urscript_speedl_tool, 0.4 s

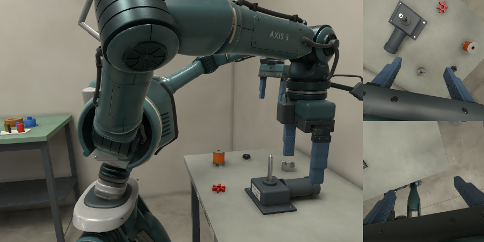R 216 200 451, 0 100 0, -2 0 -100, 110. L 336 165 981, -10 99 -6, -50 0 87, 80. Base. Camera 523, -1 25 97, 100 3 0

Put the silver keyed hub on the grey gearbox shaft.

speedl(in_tool([0.000, 0.000, 0.000, 0.00, 0.00, 0.00]), a=5) # right
rq_move(0) # right
speedl(in_tool([-0.059, 0.034, 0.068, 0.07, 0.13, -0.61]), a=5) # left
rq_move(70) # left
set_base([0.000, 0.000, 0.000])
